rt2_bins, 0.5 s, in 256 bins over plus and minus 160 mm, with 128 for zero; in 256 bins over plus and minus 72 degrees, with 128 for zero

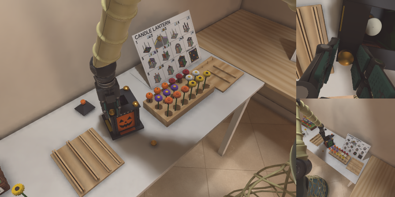R 745 -247 173, 0 -1 -100, -87 -48 0, 32. Base. Camera 502 324 878, 11 -68 -73, -99 -16 0

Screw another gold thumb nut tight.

0 128 128 127 128 128 228 181 128 128 128
